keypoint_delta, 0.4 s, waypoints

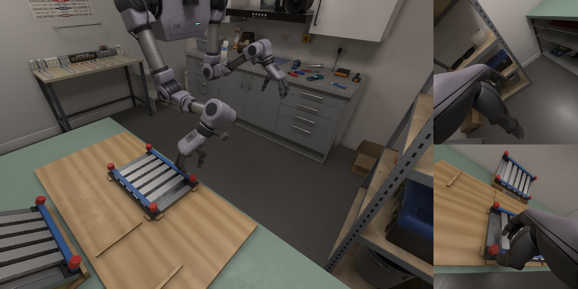R -81 519 559, 0 100 0, -90 0 -43, 41, tips 14 19 124, 23 75 125, 5 76 125, -12 41 62, -27 38 57. L 295 421 1024, 0 100 0, -75 0 66, 96, tips 15 12 123, 26 -105 124, 5 -106 125, -16 -106 122, -40 -102 103. Base. Camera 634, 1 60 80, 100 -2 0

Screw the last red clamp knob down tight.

R500478500504501502496500498t501500501i500501500m500500500r500499504l500500501 L500500500t500500500 B500500500
